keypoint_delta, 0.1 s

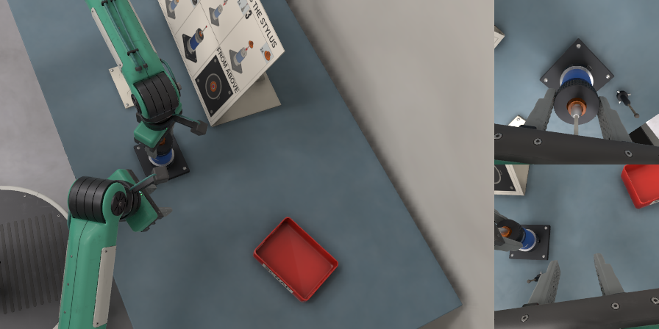R -59 1048 347, 41 86 30, 59 -1 -80, 46. L -66 1127 510, 1 100 0, -51 0 -86, 55. Camera 1232, 10 92 38, 99 -11 0

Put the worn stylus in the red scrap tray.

R500500500 L500500499499500491502499512
